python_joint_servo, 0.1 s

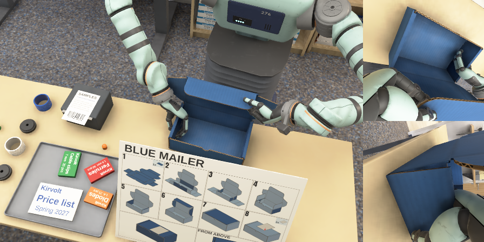R joints 131 65 -131 111 -8 1 68, 586 -123 797, 52 3 -85, -2 100 2, 4, tips 11 32 103, 18 48 103, 3 49 105. L joints 88 62 -48 92 164 -93 154, 528 61 976, -29 -96 4, 13 1 99, 0, tips 12 -31 104, 18 -39 104, 4 -42 105. Torso joints 104. Base. Camera 1100 69 1717, -52 -17 -84, -34 94 2
right.servo_j([2.284, 1.135, -2.293, 1.940, -0.138, 0.017, 1.193])
right.gripper.move(0.004)
right.move_thumb(0.011, 0.032, 0.103)
right.move_index(0.018, 0.048, 0.103)
right.move_middle(0.003, 0.049, 0.105)
left.servo_j([1.534, 1.079, -0.843, 1.603, 2.859, -1.624, 2.684])
left.gripper.move(0.000)
left.move_thumb(0.012, -0.031, 0.104)
left.move_index(0.018, -0.039, 0.104)
left.move_middle(0.004, -0.042, 0.105)
torso.move(0.104)
base.move(0.000, 0.000, 0.000)

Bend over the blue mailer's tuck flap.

right.servo_j([2.257, 1.136, -2.277, 1.932, -0.146, 0.010, 1.184])
right.gripper.move(0.000)
right.move_thumb(0.015, 0.055, 0.093)
right.move_index(0.017, 0.038, 0.099)
right.move_middle(0.004, 0.040, 0.101)
left.servo_j([1.524, 1.073, -0.847, 1.609, 2.842, -1.613, 2.676])
left.move_thumb(0.020, -0.068, 0.080)
left.move_index(0.015, -0.021, 0.093)
left.move_middle(0.005, -0.027, 0.096)
